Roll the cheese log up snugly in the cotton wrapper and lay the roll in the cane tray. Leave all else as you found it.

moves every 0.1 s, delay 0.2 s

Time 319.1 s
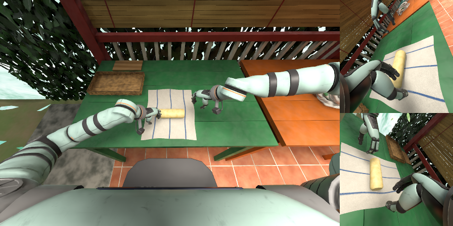C560 R535616329500600500429500570034t513517604i518563606m503564605e613537289 L480630316500600500424500435037t513486605i518436605m503436605e396598273 E500555

R496516476500484500500 L489503486500517500500
R496517476500484500500 L488503486499516500500
R496517475499484500500 L489504486499516500500
R495517475499484500500 L490506486500517500500
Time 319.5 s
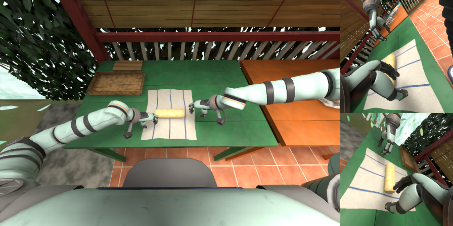C560 R534623319500600500414500551037t513515604i518564605m503564605e613539289 L475632310500600501410500456037t513486605i518436605m503436605e388592270 E500555

R495517476500485500500 L490509487500517500500
R496517476500485500500 L492515488499517500500
R497518477500485500500 L494520488499516500500
R497522480500486500500 L496518490500513500500
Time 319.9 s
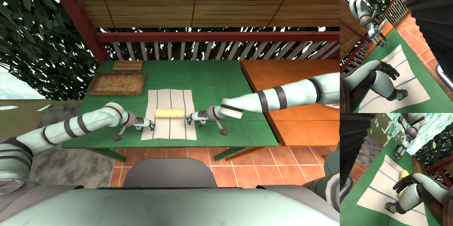C560 R531631309500600500404500529037t513515604i518564605m503564605e612542291 L470636305500600500402500480037t513486605i518436605m503436605e384587268 E500555

R498524484500488500500 L497513493500509500500
R499521489500491500500 L498507496500505501500
R499514492500493500500
R500507495 L500499499500500500500
